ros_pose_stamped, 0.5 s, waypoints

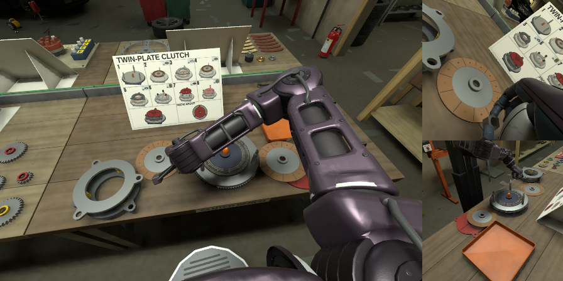R 422 28 942, 0 1 -100, 95 30 0, 7, tips 15 25 91, 15 50 92, 5 38 54, -8 35 49, -18 35 44. Base. Head -13 52. Camera 125 -19 1432, 60 -14 -79, -23 -97 0
pose: {position: {x: 0.4222, y: 0.0280, z: 0.9422}, orientation: {x: -0.592, y: -0.806, z: -0.002, w: 0.003}}
gripper: {position: 0.0066}
thumb: {thumb_x: 0.0149, thumb_y: 0.0249, thumb_z: 0.0905}
index: {index_x: 0.0153, index_y: 0.0503, index_z: 0.0920}
middle: {middle_x: 0.0050, middle_y: 0.0378, middle_z: 0.0540}
ring: {ring_x: -0.0081, ring_y: 0.0352, ring_z: 0.0485}
little: {little_x: -0.0180, little_y: 0.0346, little_z: 0.0438}
base: {forward: 0.0000, left: 0.0000, turn_left: 0.000}
head: {pan: -0.231, tilt: 0.907}

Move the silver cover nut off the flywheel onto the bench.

pose: {position: {x: 0.3786, y: 0.0470, z: 0.8754}, orientation: {x: -0.592, y: -0.806, z: 0.001, w: 0.003}}
gripper: {position: 0.0000}
thumb: {thumb_x: 0.0153, thumb_y: 0.0286, thumb_z: 0.0892}
index: {index_x: 0.0160, index_y: 0.0461, index_z: 0.0902}
middle: {middle_x: 0.0050, middle_y: 0.0373, middle_z: 0.0544}
ring: {ring_x: -0.0083, ring_y: 0.0345, ring_z: 0.0492}
little: {little_x: -0.0173, little_y: 0.0337, little_z: 0.0445}
base: {forward: 0.0001, left: 0.0000, turn_left: 0.000}
